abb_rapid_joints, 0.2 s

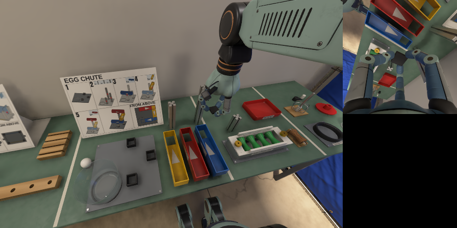R joints 3 -12 105 0 76 -7, 339 -19 249, 0 -1 -100, 100 7 0, 30, tips 0 -22 146, 20 11 146, -21 13 146. Torso joints 145. Base. Head -12 48. Camera 60 194 574, 66 -14 -74, -21 -98 0
MoveAbsJ [3.2,-12.4,104.8,0.1,76.0,-7.3], vmax, fine, tool0;
g_MoveTo 30.0;
Set_thumb [0.0,-21.7,145.7];
Set_index [19.7,11.1,146.2];
Set_middle [-21.2,12.5,146.0];
Set_torso [145.3];
Set_base [0.0,0.0,0.0];
Set_head [-11.9,48.0];

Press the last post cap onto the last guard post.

MoveAbsJ [-4.3,-12.5,104.9,-0.9,76.1,0.8], vmax, fine, tool0;
g_MoveTo 15.5;
Set_thumb [0.0,-13.5,141.9];
Set_index [7.6,5.3,141.0];
Set_middle [-8.5,7.0,140.9];
Set_base [0.0,0.2,0.0];
Set_head [-11.7,48.0];
